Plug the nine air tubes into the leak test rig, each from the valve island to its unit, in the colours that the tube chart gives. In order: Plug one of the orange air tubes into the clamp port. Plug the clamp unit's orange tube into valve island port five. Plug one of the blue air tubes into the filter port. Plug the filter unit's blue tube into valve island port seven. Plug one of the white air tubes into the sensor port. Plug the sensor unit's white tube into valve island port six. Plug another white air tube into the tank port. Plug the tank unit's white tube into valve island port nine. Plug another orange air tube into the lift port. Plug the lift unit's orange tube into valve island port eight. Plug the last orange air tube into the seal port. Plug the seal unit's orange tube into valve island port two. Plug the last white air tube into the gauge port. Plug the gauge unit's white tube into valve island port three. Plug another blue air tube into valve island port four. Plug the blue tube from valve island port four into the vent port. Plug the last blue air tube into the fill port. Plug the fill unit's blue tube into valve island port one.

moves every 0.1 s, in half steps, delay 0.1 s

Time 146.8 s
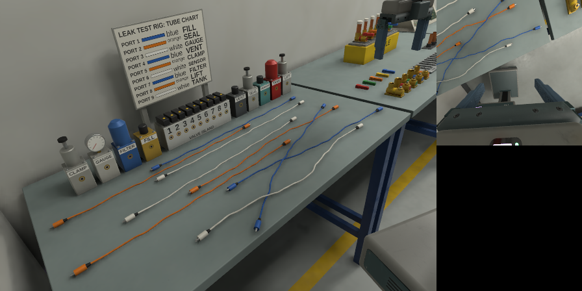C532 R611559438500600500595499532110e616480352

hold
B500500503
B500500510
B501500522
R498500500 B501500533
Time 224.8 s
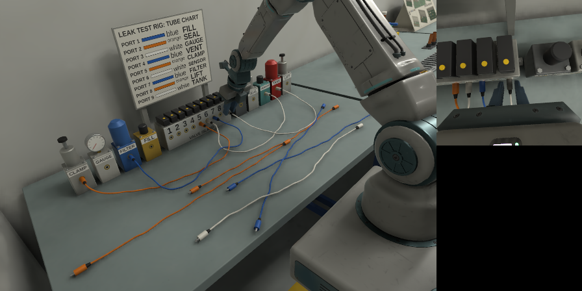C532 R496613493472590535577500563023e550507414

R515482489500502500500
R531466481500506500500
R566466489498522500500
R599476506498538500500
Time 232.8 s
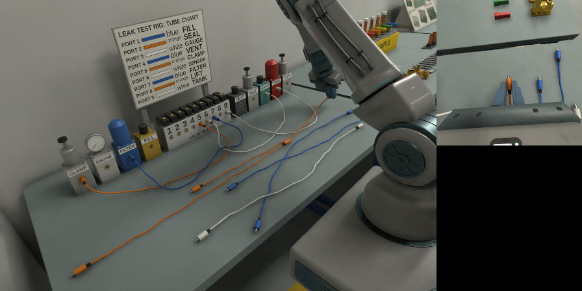C532 R596611505538586533564501423011e544514418

R474492541500452500500
R474498539500450500500
R477502538500450500500
R476504539500450500500
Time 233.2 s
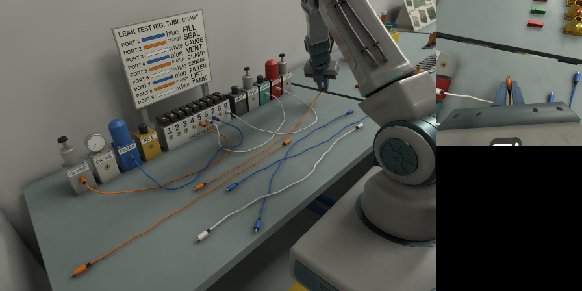C532 R590608514526586544586500450011e555509418

R474502539500450502500
R475502537500450502500
R475502537501450502500
R474502539501450502500
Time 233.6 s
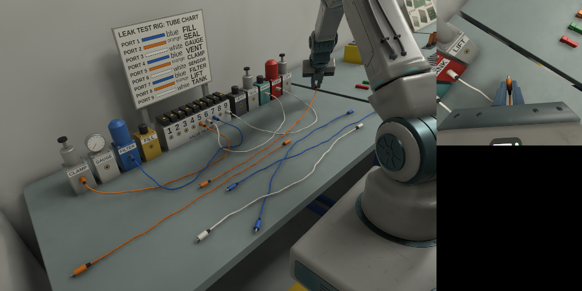C532 R585608523508586550599499485011e571508422

R474502539500450502500
R474504539500450500500
R472508539502450500500
R470510540501450502500
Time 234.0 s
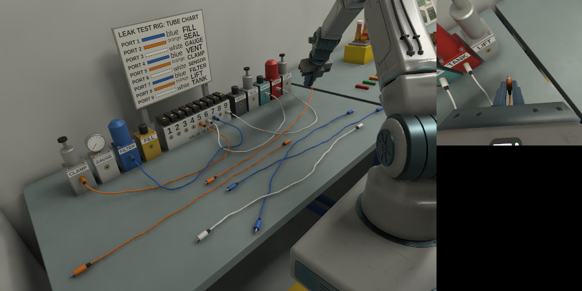C532 R579609531489586549597499523011e587514427

R467514543500452502500
R466518545500454502500
R467516541500466500500
R473512535502480500500
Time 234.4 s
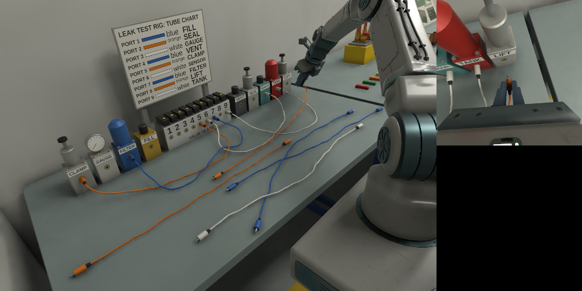C532 R572611541472586542583500556011e596529435

R481506518
R493502504500498500500
hold
R500500500
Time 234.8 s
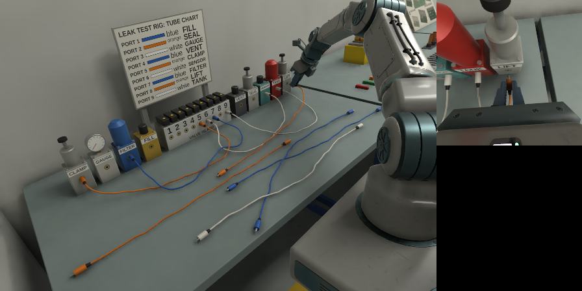C532 R569613545468586539577500564011e595536439

hold
hold
hold
R494500507
R488500514
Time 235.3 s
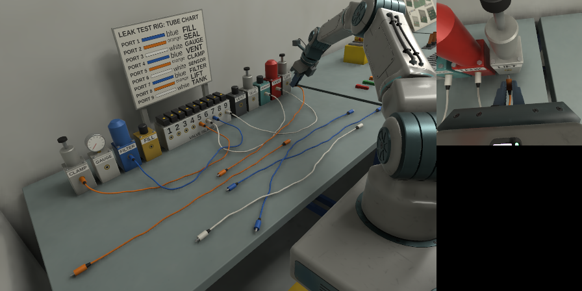C532 R569613546468586539577500564011e594536439

R486500515500500498500
R484498517
R483498521
R478498523
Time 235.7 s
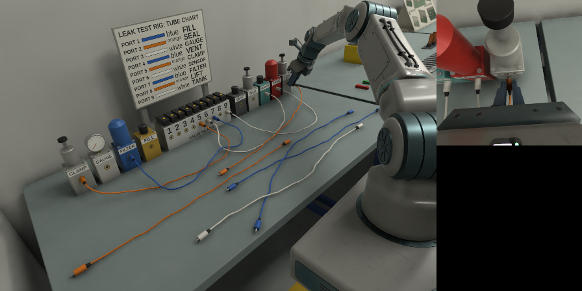C532 R566613548469587539577499564011e591540441

R487498513
R498500500
R501498496503500503500
hold
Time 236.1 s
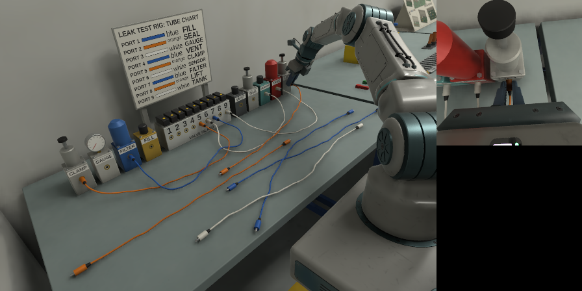C532 R565613550469586540577499563011e590542442

hold
R499498496500498500512
R501498496
hold
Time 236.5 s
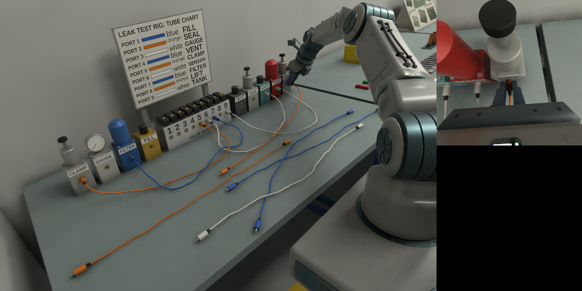C532 R565613550469586540577499564023e591541442

hold
R502498499
R508482485
R511468470500498500500
R494466439498486500500
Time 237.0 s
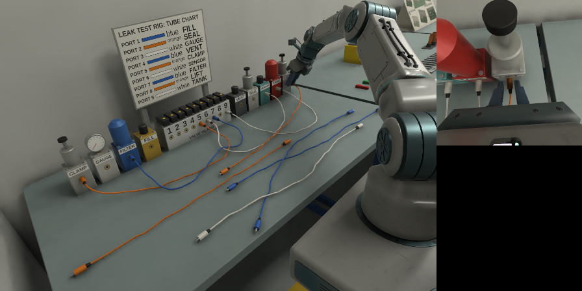C532 R566612548468586539577499564023e592539440

R470476412498472500500
R450484399498464500500
R441492395498462500500
R435496396499460498500
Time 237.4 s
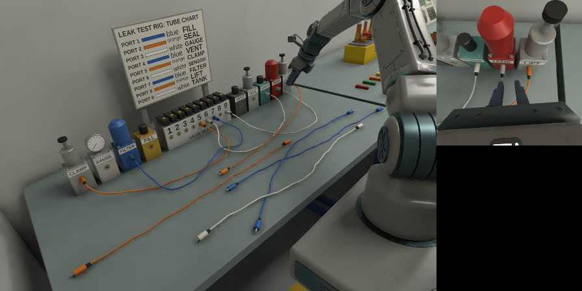C532 R561606531463587533564499576023e597524432

R435496396499460498500
R435496394497460497500
R437498394496460499500e509472473
R437498394498458500500e508474475
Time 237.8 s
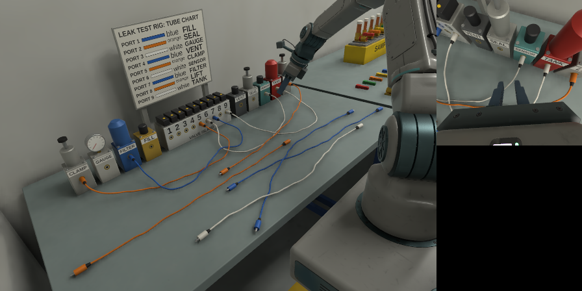C532 R547605509457588520540499592023e598513424

R439496395499460498500e499474477
R437496396499460498500e493476478
R437496396499460498500
R439498395499460498500
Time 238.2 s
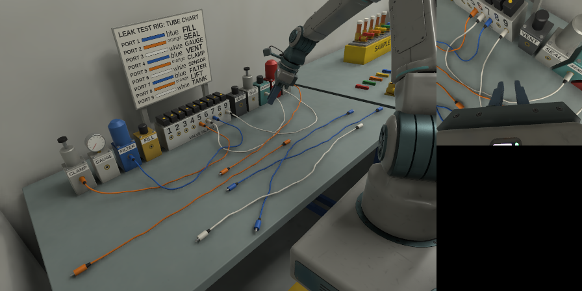C532 R533605486454589506511499599023e598507419

R437496394500460498500
R437496396500460498500
R439496397499460498500
R439498395499460498500
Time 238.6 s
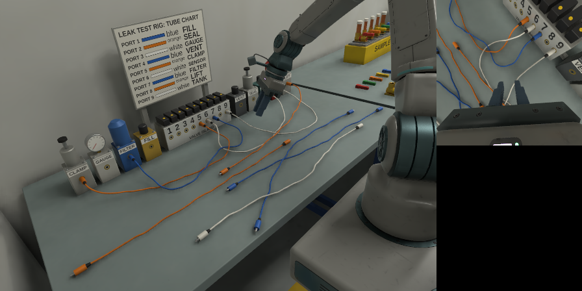C532 R519604463456590493481498598023e594503415

R439496395500462498500
R437496396500462500500
R439498397500462500500
R442506400500464498500
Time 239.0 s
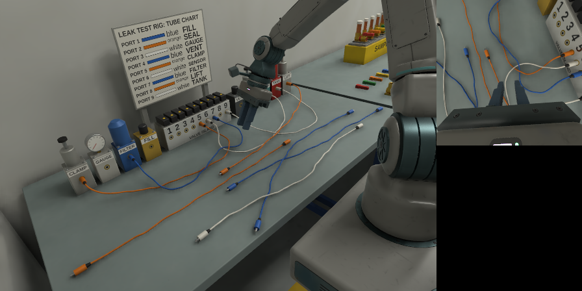C532 R505604441462590481453499588023e587500413

R444518406500468498500
R454542425500478500500
R466560446500488500500
R477556466
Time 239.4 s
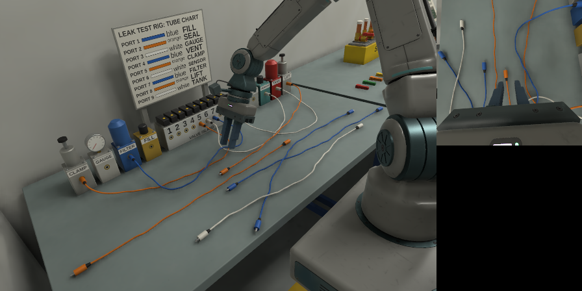C532 R493609421468591473434499575023e577501414

R487542478
R494522490500500502500
R500506498
hold
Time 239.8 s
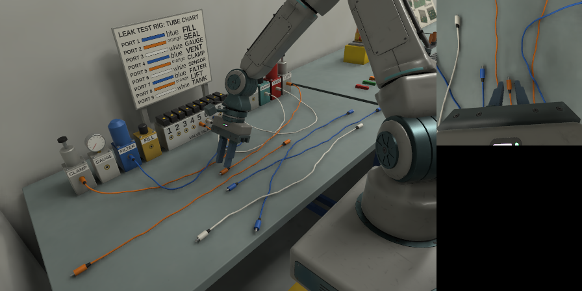C532 R489618416468591472432499574023e571505418

hold
R500516500
R500530500499498498500
R500530500
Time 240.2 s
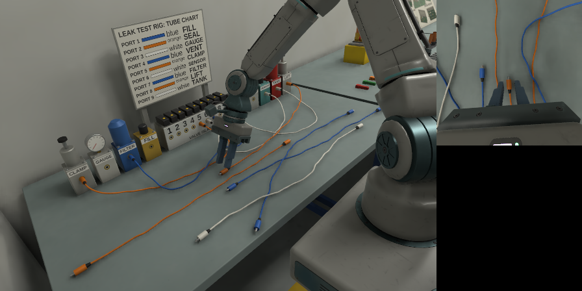C532 R490619416468591472432499574023e571506419

R500520500
R500510500
R500504500500500500477
hold
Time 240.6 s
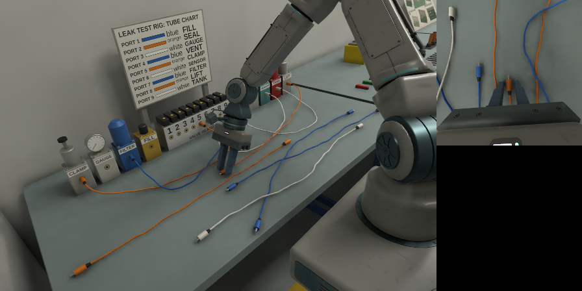C532 R490624416469591471432500573023e568509422

hold
hold
R500496500
R501478506
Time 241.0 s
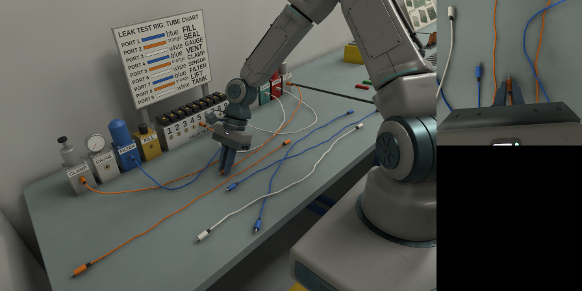C532 R490624416469591471432500573012e568509422

R501456515500502500500
R503432530500508500500
R506424545500516500500
R508444560500530500500
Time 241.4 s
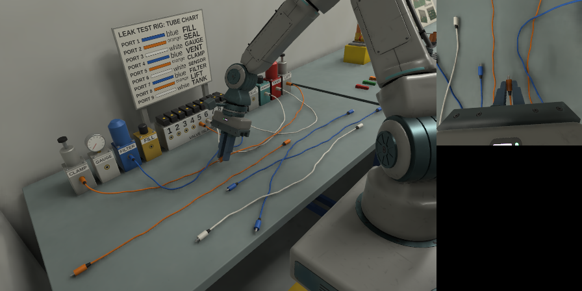C532 R490613420468591473435500576012e572505418

R510474568500544502500
R512494571500550502500
R512500569500550500500
R511502566500550500500
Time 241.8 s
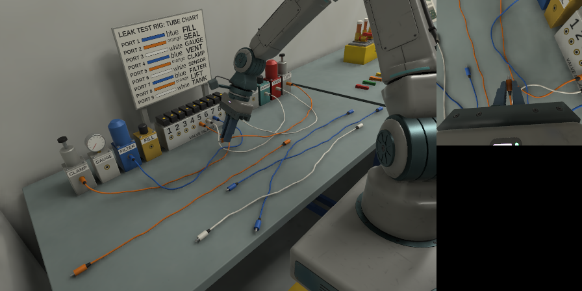C532 R493608435460590484462500593012e577500413

R513504565500550500500
R513504567500550500500
R513502567500550498500
R513504567500550498500
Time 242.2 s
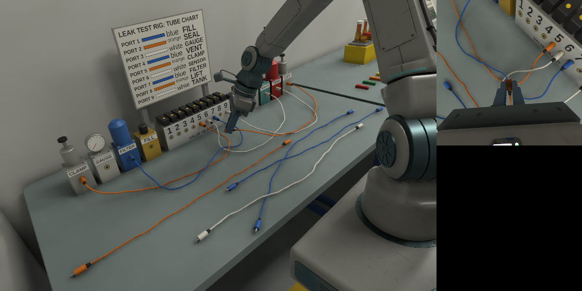C532 R496608449457590499500500600012e575499411

R513504567502550500500
R513504567502550500500
R511502566500550500500
R507504565500550498500
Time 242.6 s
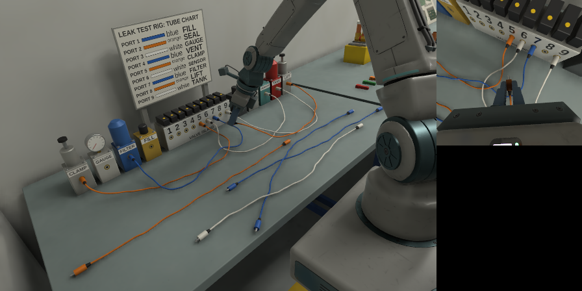C532 R498609464460590516537500593012e569498409

R503508564500550498500
R491514562502548499500
R482518557502544500500
R472518547500532500500
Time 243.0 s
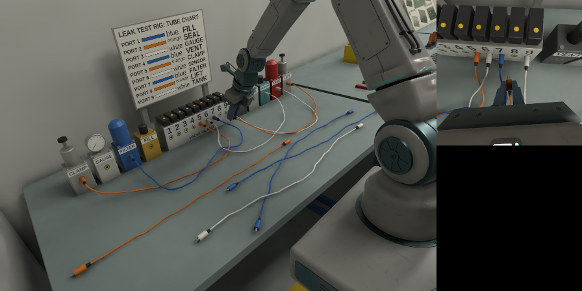C532 R498611478468590529568500573012e557499408

R473514535500520498500
R485508519500510498500
hold
hold
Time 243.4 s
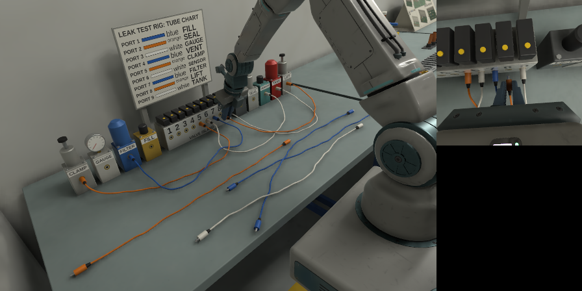C532 R493613484473590533577500563012e546504409

hold
R492500506502500500500
R488498516
R485498519
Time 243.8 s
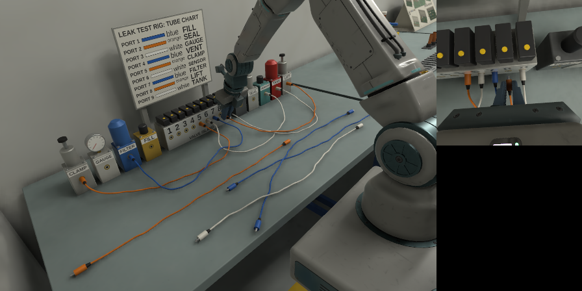C532 R493613485473590534577500563012e546505409

R483498519
R483498521
R480498522
R488500514
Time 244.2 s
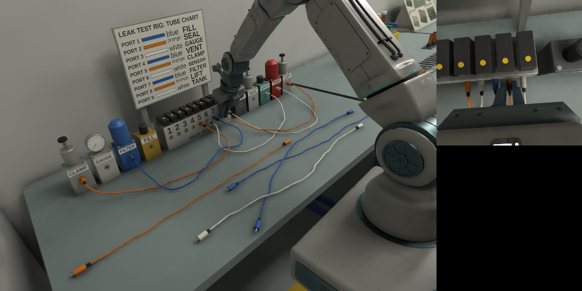C532 R490613488474591533577500563012e544507411

R500500500
R501500496
hold
hold
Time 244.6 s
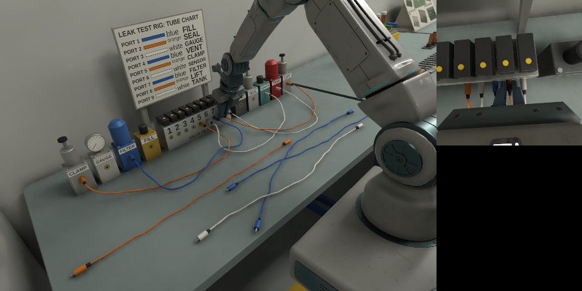C532 R490613489473590534577499563012e544507411

R500498498500500500511
hold
hold
hold
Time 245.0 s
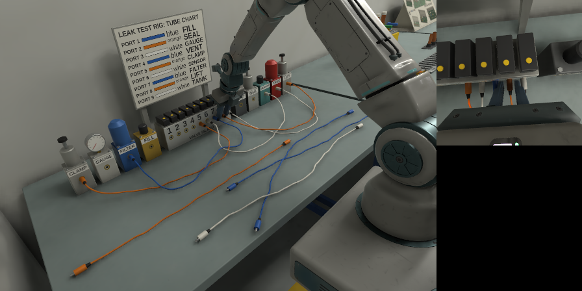C532 R490613488473590534578499563023e544507411

R504498499
R513484489500502500500
R522468477500506500500
R538466464500522500500
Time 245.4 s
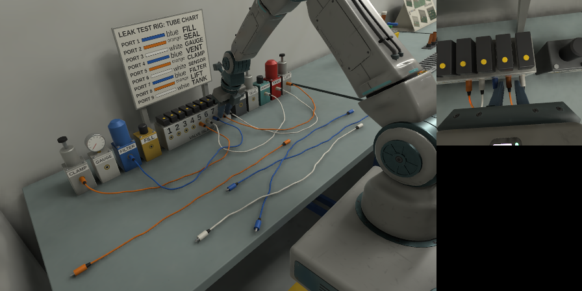C532 R492611487473590535578499562023e545505409

R549474458500538500500
R550484456498546500500
R548492462498550500500
R547496466500550500500
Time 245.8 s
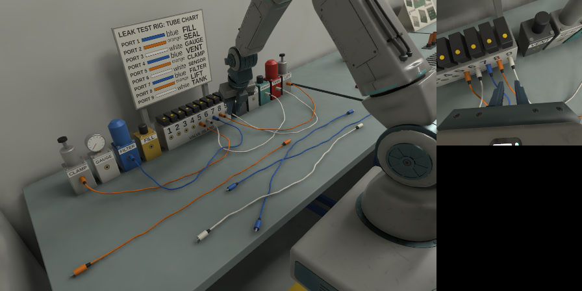C532 R502606478483590540592500538023e543497396

R545496466500550498500
R546496464500550498500
R546496464500550498500
R547496466500550500500
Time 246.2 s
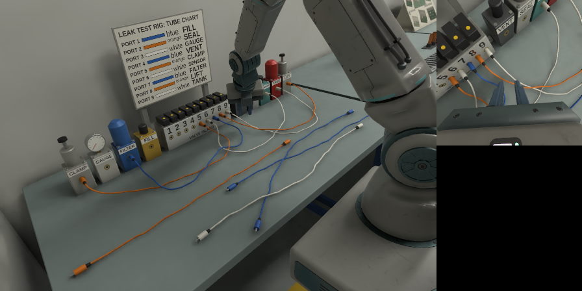C532 R512605470499590543600501501023e534495383

R548496464500550500500
R548496464500550500500
R545496466500548500500
R545496466500548498500
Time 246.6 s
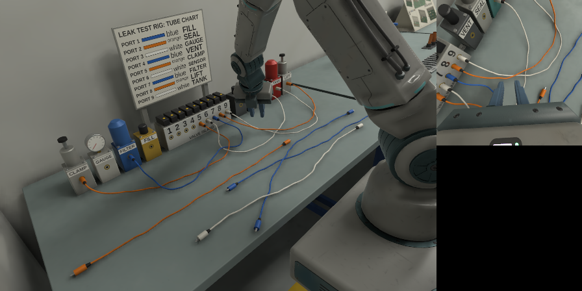C532 R522604462514590541593501464023e528496373

R548498464500550498500
R551506461500550500500
R553520459498546500500
R551542461498534500500
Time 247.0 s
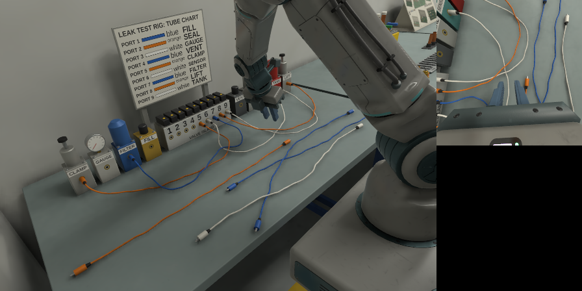C532 R532605454528590533574501433023e523498366

R543558465498522500500
R531554475
R518540484
R508522492
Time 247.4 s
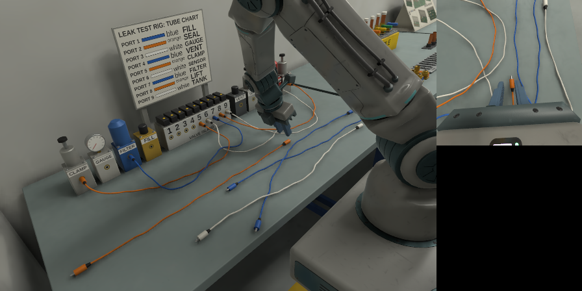C532 R540616447532591527564500423023e518502367

hold
hold
hold
R502516500500502500500
R501532502498504500500
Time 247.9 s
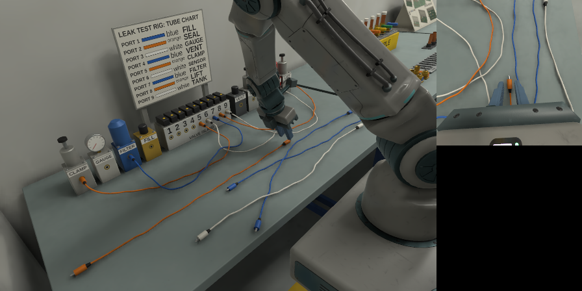C532 R541618446532591527564500423023e517503368

R500532502
R500522500
R500512498
R500504500500500500477
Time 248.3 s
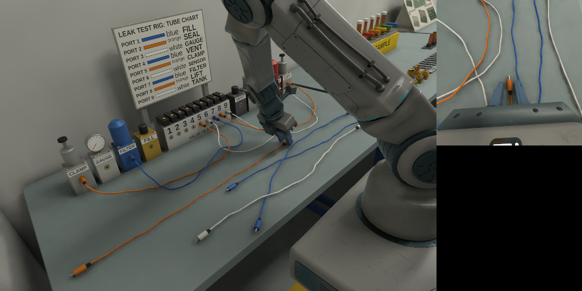C532 R541624446533591526563499422023e514506372

hold
hold
hold
R500496500
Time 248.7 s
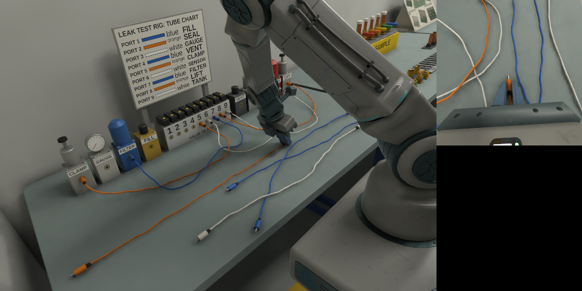C532 R541625446533591526563499422011e514507372

R499480506
R497458514
R495434528500494500500
R494422540500486500500
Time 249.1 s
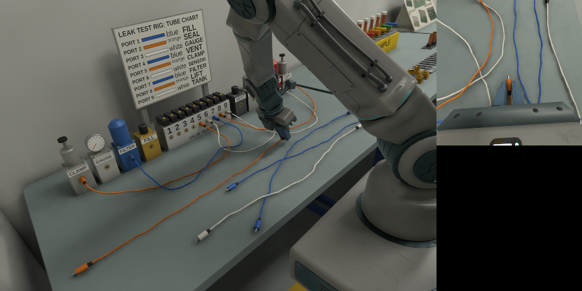C532 R541618448533591526563499423011e516505371

R493442554500472500500
R492470566500458498500
R491490570500452498500
R492500566502452500500
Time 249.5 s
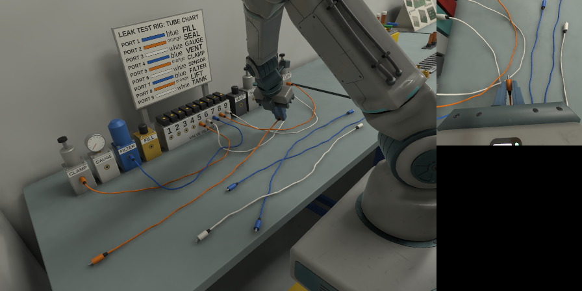C532 R539608461526591533580498440011e524498373

R495504563501452502500
R493504564500450502500
R493504564500450500500
R493504564500452500500
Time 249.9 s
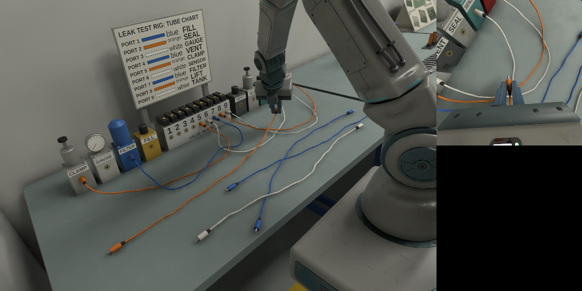C532 R538608475512590541596499474011e534496385

R493502564500452502500
R493502564500450502500
R493502564500450502500
R491504562500452502500
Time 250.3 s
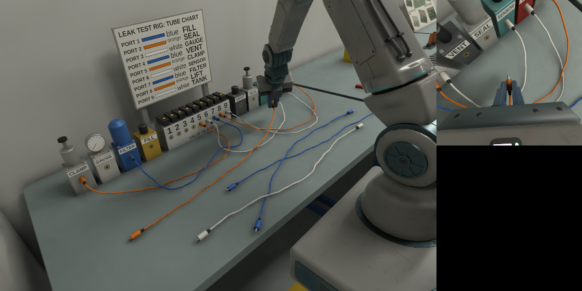C532 R537609489497590542599499511011e549496399

R489506563500452502500
R485510562500450502500
R478516558500452502500
R473520553501456502500
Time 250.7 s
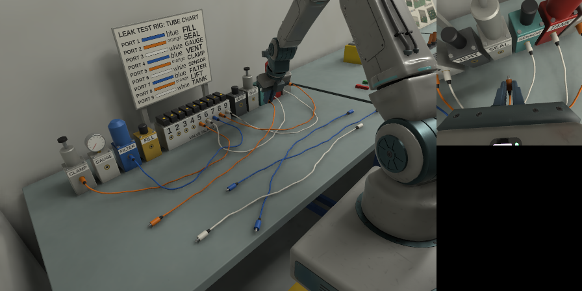C532 R534610503482591538589499546011e564502413

R471518544501468502500
R473512535500482500500
R483506519500492500500
R491502504
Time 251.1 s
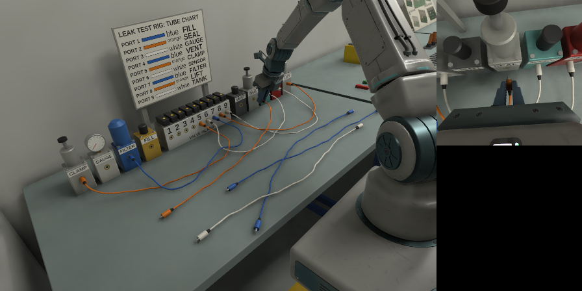C532 R528613512474590534578499563011e571511424

hold
R500500500
hold
R494500507
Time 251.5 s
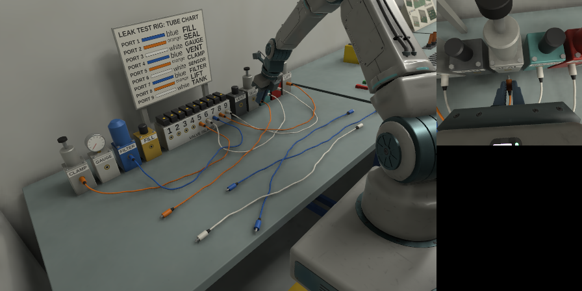C532 R528613512473590534577499563011e570512425

R488500514498498500500
R484502517
R485500519
R483498519
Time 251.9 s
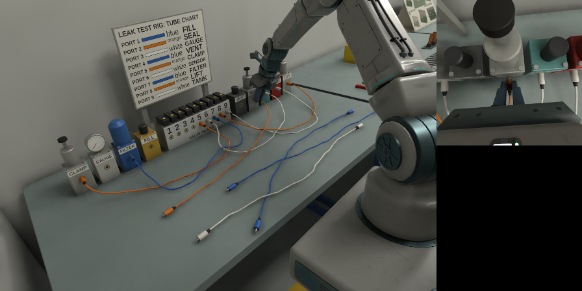C532 R526613515473591532577500564011e569514426

R482498522
R488500514
R500500500
R500500498
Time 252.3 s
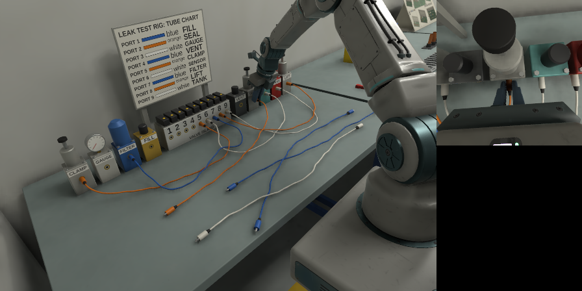C532 R525613517474591532577500564012e567516428

R500500498502500500500
hold
hold
R500500498500500500512
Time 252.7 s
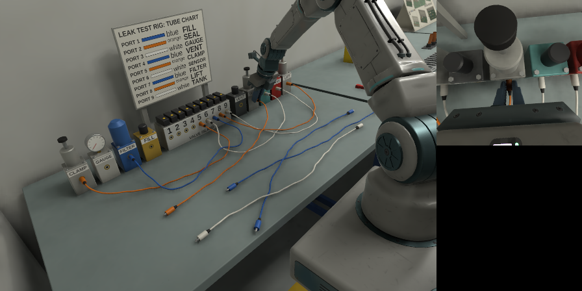C532 R524613517474591533577499564011e568516427

hold
hold
hold
R506490493
